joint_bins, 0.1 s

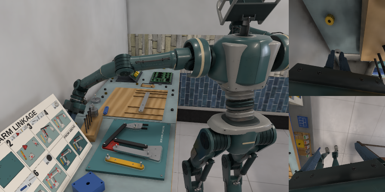R joints 88 43 -75 80 -94 104 -143, 537 -265 240, 0 0 -100, 0 -100 0, 110. L joints 34 89 -78 47 -98 64 107, 129 834 53, -43 38 -82, -66 -75 -1, 16. Torso joints 428. Base. Camera -882 616 652, 89 -16 -42, -18 -98 -1

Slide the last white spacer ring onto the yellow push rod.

128 128 128 128 128 128 128 255 130 129 131 128 126 134 129 19 128 128 128 128
